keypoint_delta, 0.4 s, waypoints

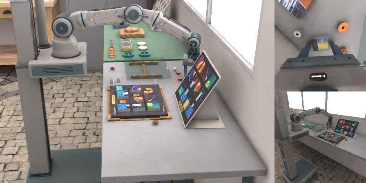R 316 803 1992, 5 98 20, -97 0 25, 70. Base. Camera 822, 0 41 91, 100 0 0

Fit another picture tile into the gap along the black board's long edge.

R500501500478501505523501494 B500500500
